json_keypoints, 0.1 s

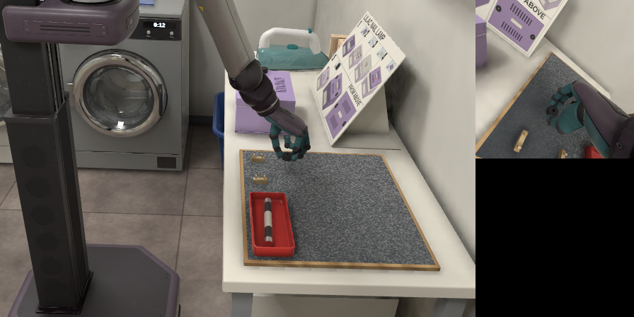R 536 -139 51, 0 0 -100, 100 0 0, 17, tips 16 32 123, 24 64 125, 6 64 125, -10 40 62, -21 40 56. Base. Camera 369 -1260 685, 4 86 -50, 100 -1 5
{"arm": {"points": [536.1, -139.4, 171.0, 517.5, -138.9, 51.0, 554.8, -139.0, 51.0], "thumb": [15.6, 31.6, 123.3], "index": [24.0, 63.9, 124.7], "middle": [5.7, 64.0, 124.8], "ring": [-10.0, 40.1, 62.3], "little": [-20.9, 39.9, 55.7]}, "base": [0.0, 0.0, 0.000]}

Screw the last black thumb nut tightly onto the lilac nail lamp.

{"arm": {"points": [535.9, -139.8, 192.7, 524.7, -139.3, 72.7, 547.0, -139.3, 72.7], "thumb": [16.8, 49.0, 117.1], "index": [22.6, 54.8, 122.0], "middle": [5.5, 53.5, 120.9], "ring": [-10.0, 40.1, 59.6], "little": [-20.7, 39.9, 54.5]}}
